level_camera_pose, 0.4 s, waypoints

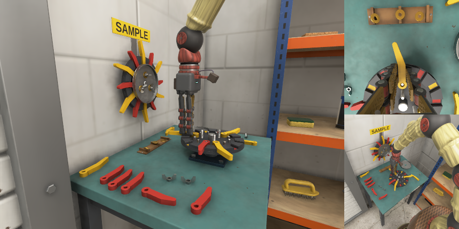R 53 171 596, 0 100 0, 47 0 88, 19. Base. Camera 260, 0 21 98, 100 0 0
R513543399500600500547500588019 B500500500

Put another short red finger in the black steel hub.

R513542398500600500547500588031
